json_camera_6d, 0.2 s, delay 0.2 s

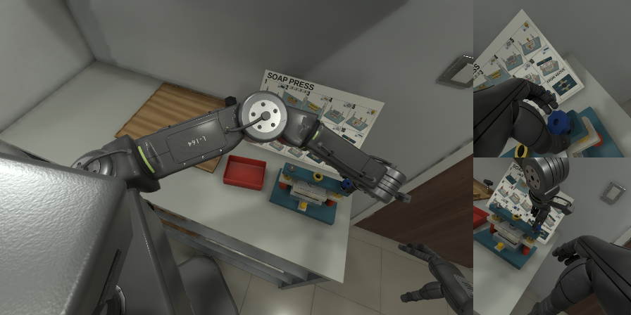R 356 242 460, -25 37 90, 32 -84 43, 81, tips 13 -10 103, 18 89 104, 3 90 105, -11 90 102, -24 88 86. L 335 77 660, -4 56 83, -27 79 -55, 39, tips 13 -13 105, 20 -65 105, 5 -65 105, -8 -34 55, -18 -32 50. Base. Camera 753, 4 -55 -83
{"right": {"position": [0.356, 0.242, 0.460], "rotation": [-0.916, -0.390, -0.093, 0.316, -0.845, 0.432], "gripper": 0.081, "thumb": [0.013, -0.010, 0.103], "index": [0.018, 0.089, 0.104], "middle": [0.003, 0.090, 0.105], "ring": [-0.011, 0.090, 0.102], "little": [-0.024, 0.088, 0.086]}, "left": {"position": [0.335, 0.077, 0.660], "rotation": [0.963, 0.243, -0.114, -0.265, 0.794, -0.547], "gripper": 0.039, "thumb": [0.013, -0.013, 0.105], "index": [0.020, -0.065, 0.105], "middle": [0.005, -0.065, 0.105], "ring": [-0.008, -0.034, 0.055], "little": [-0.018, -0.032, 0.050]}, "base": [0.000, 0.000, 0.000]}

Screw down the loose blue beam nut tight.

{"right": {"position": [0.356, 0.241, 0.460], "rotation": [-0.916, -0.390, -0.093, 0.316, -0.845, 0.432], "gripper": 0.081, "thumb": [0.013, -0.010, 0.103], "index": [0.018, 0.089, 0.104], "middle": [0.003, 0.089, 0.105], "ring": [-0.011, 0.090, 0.102], "little": [-0.024, 0.088, 0.086]}, "left": {"position": [0.335, 0.078, 0.656], "rotation": [0.987, 0.154, -0.048, -0.155, 0.823, -0.546], "gripper": 0.014, "thumb": [0.013, -0.024, 0.103], "index": [0.019, -0.059, 0.105], "middle": [0.005, -0.058, 0.104], "ring": [-0.008, -0.034, 0.054], "little": [-0.018, -0.033, 0.049]}, "base": [0.000, 0.000, 0.000]}
